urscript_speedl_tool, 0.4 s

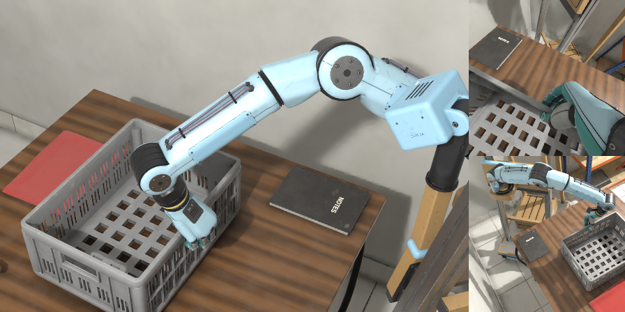R -69 1062 952, -19 87 46, 83 39 -40, 9, tips 15 41 124, 21 63 125, 4 65 126, -13 64 121, -27 61 109. Camera 1935, 1 67 74, 100 -2 0

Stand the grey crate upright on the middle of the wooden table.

speedl(in_tool([0.000, 0.000, 0.000, 0.00, 0.00, 0.00]), a=5)
rq_move(206)
set_thumb([0.001, -0.023, 0.001])
set_index([0.000, 0.016, 0.000])
set_middle([0.000, 0.015, 0.000])
set_ring([0.000, 0.015, 0.000])
set_little([-0.001, 0.018, 0.000])
